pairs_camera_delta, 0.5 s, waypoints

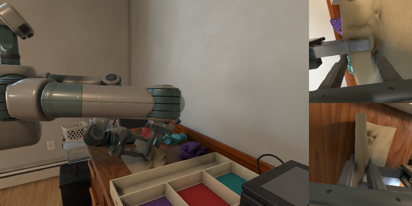R -22 241 838, -37 93 -3, -79 -33 -51, 26. L -43 219 862, 79 33 52, -37 93 -3, 66. Base. Camera 423, 2 -98 -18

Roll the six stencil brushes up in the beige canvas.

R: position x=+0 y=+0 z=+0 grip=-4 | L: position x=-26 y=-9 z=-18 grip=-1
